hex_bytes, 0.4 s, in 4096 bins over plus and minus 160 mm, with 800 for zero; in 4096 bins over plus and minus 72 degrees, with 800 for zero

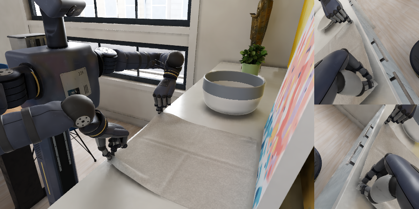R -135 398 519, 1 100 0, 47 -1 88, 0, tips 15 39 123, 16 54 124, 7 45 63, -10 42 56, -22 41 51. L 16 384 802, 0 100 0, 47 0 88, 0, tips 14 -39 125, 16 -53 126, 7 -45 63, -10 -43 56, -22 -42 51. Camera 428, 0 41 91, 100 -1 0

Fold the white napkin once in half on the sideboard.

7FB7F877480780A7FFFFF8008008008087EC8048008008008048167F68008008007FB7FF7FF800800800FFF800800800800800800800800800800800800800800800
